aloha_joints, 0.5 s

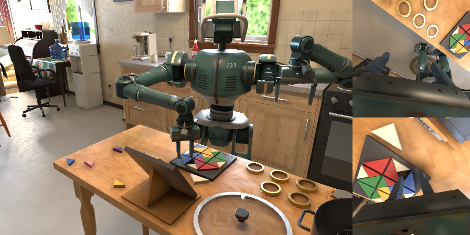R joints 84 29 -95 107 -98 84 52, 407 -70 60, 1 0 -100, 46 -89 0, 40. L joints 114 84 -76 134 -60 114 -123, 255 319 282, 0 0 -100, 0 -100 0, 110. Torso joints 358. Base. Camera 1318 194 590, -89 -29 -36, -31 95 -1
[1.986, 1.471, -1.320, 2.347, -1.042, 1.994, -2.143, 1.00, 1.466, 0.498, -1.657, 1.869, -1.704, 1.464, 0.899, 0.36, 0.358, 0.000, 0.000, 0.000]

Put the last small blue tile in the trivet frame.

[1.987, 1.470, -1.319, 2.346, -1.041, 1.995, -2.143, 1.00, 1.486, 0.771, -1.676, 1.891, -1.684, 1.434, 0.566, 0.36, 0.357, 0.000, 0.000, 0.000]
